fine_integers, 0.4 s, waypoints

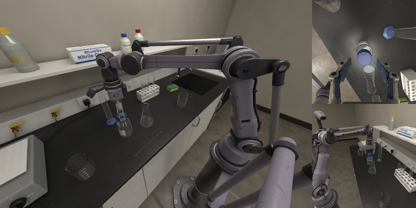R 445 292 160, 0 -1 -100, 93 -36 0, 72. Camera 63 421 499, 58 -54 -62, -68 -73 0
44508,29225,16045,25909,17694,-48,7232

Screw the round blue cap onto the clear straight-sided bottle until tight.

40626,26677,21683,25875,17742,-34,7233
